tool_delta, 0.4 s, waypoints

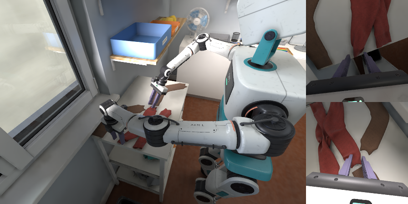R -28 726 794, -38 89 -24, -54 0 84, 34. L -214 729 505, 1 100 2, 84 0 -54, 52. Base. Camera 1545, -2 66 75, 100 2 0

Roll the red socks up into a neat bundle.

R479461421506500486503 L534554435501521490493 B500500500
